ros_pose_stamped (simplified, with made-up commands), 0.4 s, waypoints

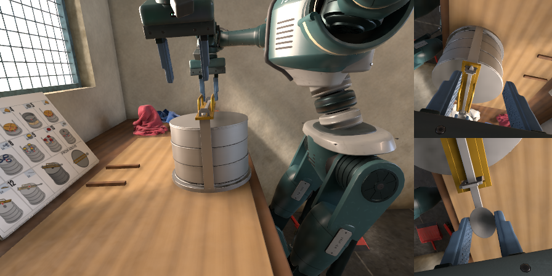R 327 -103 214, 0 0 -100, 100 -1 0, 30. L 351 239 298, 0 -40 -92, 100 -2 0, 55. Base. Camera 292 696 306, 6 -96 -28, -100 -5 -6
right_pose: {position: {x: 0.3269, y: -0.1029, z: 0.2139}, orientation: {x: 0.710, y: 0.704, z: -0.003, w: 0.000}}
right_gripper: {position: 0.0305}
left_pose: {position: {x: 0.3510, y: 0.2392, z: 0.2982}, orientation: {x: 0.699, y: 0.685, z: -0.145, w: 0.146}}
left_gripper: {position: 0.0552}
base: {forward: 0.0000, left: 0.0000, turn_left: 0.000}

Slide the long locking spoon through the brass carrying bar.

right_pose: {position: {x: 0.3268, y: -0.0905, z: 0.2140}, orientation: {x: 0.710, y: 0.704, z: -0.002, w: 0.000}}
right_gripper: {position: 0.0206}
left_pose: {position: {x: 0.3510, y: 0.2392, z: 0.2983}, orientation: {x: 0.699, y: 0.685, z: -0.145, w: 0.146}}
base: {forward: 0.0000, left: -0.0001, turn_left: 0.000}
